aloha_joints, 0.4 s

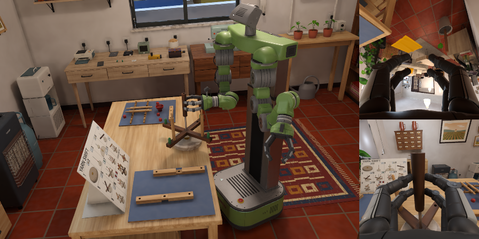R joints -64 -17 59 81 59 105 -65, 478 51 257, 93 -38 0, -38 -93 -1, 19, tips 18 -18 146, 18 17 145, -18 17 145, -18 -18 146. L joints 68 -3 75 73 155 126 29, 356 672 242, 54 47 -70, -66 76 0, 37, tips 19 27 146, 18 -26 146, -18 -26 146, -18 26 147. Torso joints 616. Base. Camera 1081 1455 1032, -32 -81 -50, -91 41 -7
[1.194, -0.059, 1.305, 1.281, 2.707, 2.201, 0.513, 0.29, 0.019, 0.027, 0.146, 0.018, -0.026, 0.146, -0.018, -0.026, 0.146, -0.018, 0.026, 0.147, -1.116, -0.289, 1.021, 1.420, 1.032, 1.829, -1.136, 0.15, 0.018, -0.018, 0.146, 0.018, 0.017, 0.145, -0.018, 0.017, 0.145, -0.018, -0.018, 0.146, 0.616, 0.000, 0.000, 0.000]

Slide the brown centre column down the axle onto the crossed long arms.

[1.194, -0.060, 1.306, 1.282, 2.707, 2.202, 0.513, 0.29, 0.019, 0.026, 0.146, 0.018, -0.026, 0.146, -0.018, -0.025, 0.146, -0.018, 0.026, 0.147, -1.117, -0.316, 0.956, 1.400, 1.031, 1.830, -1.029, 0.03, 0.018, -0.003, 0.140, 0.018, -0.005, 0.135, -0.018, -0.006, 0.134, -0.018, 0.003, 0.137, 0.616, 0.000, 0.000, 0.000]
